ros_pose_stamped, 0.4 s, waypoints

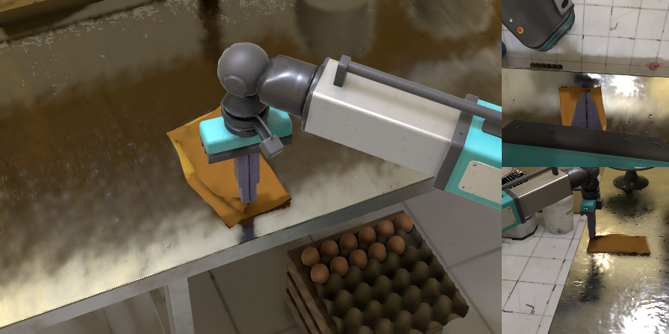R 39 683 867, 0 0 -100, -64 77 0, 1. Camera -727 350 1912, 60 25 -76, 38 -93 -1
pose: {position: {x: 0.0393, y: 0.6833, z: 0.8669}, orientation: {x: -0.342, y: 0.940, z: -0.001, w: 0.000}}
gripper: {position: 0.0008}

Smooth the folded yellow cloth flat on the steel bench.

pose: {position: {x: 0.0135, y: 0.6987, z: 0.8491}, orientation: {x: -0.341, y: 0.938, z: -0.053, w: 0.019}}
gripper: {position: 0.0010}
